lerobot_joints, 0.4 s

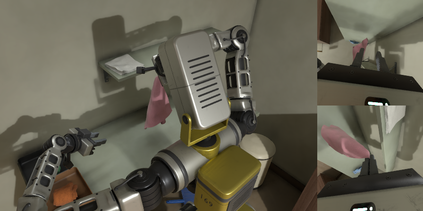R joints 148 23 -101 114 -80 105 6, 383 -125 390, 62 -43 -66, 69 -11 72, 2. L joints 76 78 -75 118 132 -48 -62, 409 171 202, 21 -83 -51, 98 16 15, 35. Torso joints 323. Base. Camera -303 468 917, 61 -52 -60, -65 -76 0
{"right_j1.pos": 148.4, "right_j2.pos": 22.9, "right_j3.pos": -101.4, "right_j4.pos": 113.9, "right_j5.pos": -79.9, "right_j6.pos": 104.9, "right_j7.pos": 5.7, "right_grip.pos": 2, "left_j1.pos": 76.3, "left_j2.pos": 78.3, "left_j3.pos": -74.6, "left_j4.pos": 117.8, "left_j5.pos": 131.7, "left_j6.pos": -48.5, "left_j7.pos": -62.4, "left_grip.pos": 32, "t1.pos": 323.2, "forward.pos": 0.0, "left.pos": 0.0, "turn_left.pos": 0.0}

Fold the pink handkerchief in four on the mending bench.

{"right_j1.pos": 149.8, "right_j2.pos": 13.9, "right_j3.pos": -98.6, "right_j4.pos": 96.5, "right_j5.pos": -74.1, "right_j6.pos": 107.0, "right_j7.pos": -16.5, "right_grip.pos": 0, "left_j1.pos": 71.4, "left_j2.pos": 78.2, "left_j3.pos": -72.1, "left_j4.pos": 114.8, "left_j5.pos": 148.7, "left_j6.pos": -50.2, "left_j7.pos": -73.5, "left_grip.pos": 32, "t1.pos": 322.8, "forward.pos": 0.0, "left.pos": 0.0, "turn_left.pos": 0.0}
